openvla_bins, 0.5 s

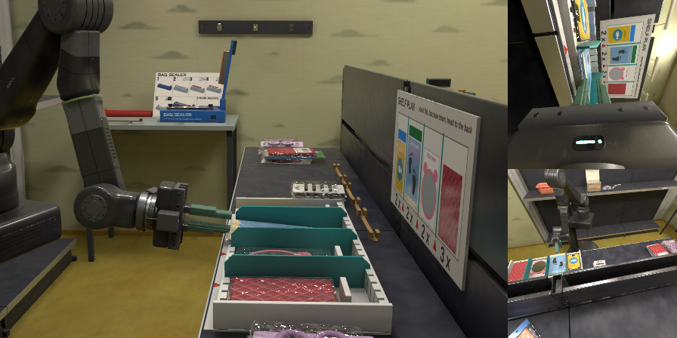R -52 94 990, 99 13 1, 13 -97 -22, 15. Base. Camera 342, 0 -98 -22

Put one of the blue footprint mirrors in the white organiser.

138 129 128 128 128 128 35 128 128 128
